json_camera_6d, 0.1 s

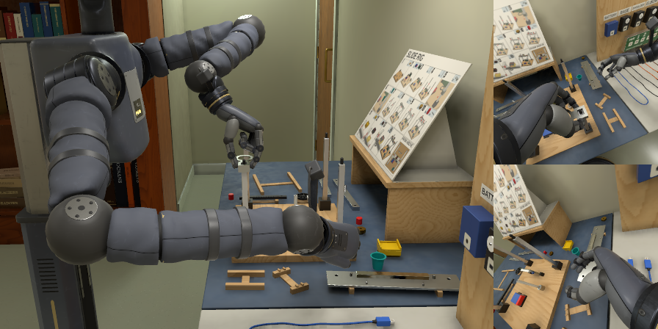R 152 140 929, -16 19 97, 97 19 13, 36, tips 15 22 124, 24 72 125, 6 73 125, -10 40 66, -21 39 60. L -5 -4 1056, -2 100 -9, -100 -2 0, 11, tips 15 -28 124, 15 -63 125, 7 -45 62, -10 -43 55, -22 -42 51. Base. Camera 1362, -2 -95 -30
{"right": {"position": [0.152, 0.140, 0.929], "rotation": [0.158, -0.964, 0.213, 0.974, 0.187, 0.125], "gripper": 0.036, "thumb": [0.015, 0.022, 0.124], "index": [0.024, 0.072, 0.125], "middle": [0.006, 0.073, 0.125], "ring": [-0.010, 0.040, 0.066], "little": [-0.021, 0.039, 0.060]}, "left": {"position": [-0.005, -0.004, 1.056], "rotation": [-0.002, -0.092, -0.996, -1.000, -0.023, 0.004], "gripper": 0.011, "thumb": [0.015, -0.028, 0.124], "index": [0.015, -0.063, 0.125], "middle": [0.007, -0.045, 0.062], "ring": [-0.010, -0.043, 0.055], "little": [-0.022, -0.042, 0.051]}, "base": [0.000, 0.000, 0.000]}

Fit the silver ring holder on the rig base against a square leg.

{"right": {"position": [0.152, 0.140, 0.929], "rotation": [0.158, -0.964, 0.213, 0.974, 0.187, 0.125], "gripper": 0.036, "thumb": [0.015, 0.022, 0.124], "index": [0.024, 0.072, 0.125], "middle": [0.006, 0.072, 0.125], "ring": [-0.010, 0.041, 0.065], "little": [-0.021, 0.039, 0.060]}, "left": {"position": [-0.003, 0.001, 1.057], "rotation": [-0.002, -0.090, -0.996, -0.999, -0.033, 0.005], "gripper": 0.000, "thumb": [0.016, -0.038, 0.121], "index": [0.017, -0.054, 0.122], "middle": [0.007, -0.045, 0.062], "ring": [-0.010, -0.043, 0.056], "little": [-0.021, -0.042, 0.051]}, "base": [0.000, 0.000, 0.000]}
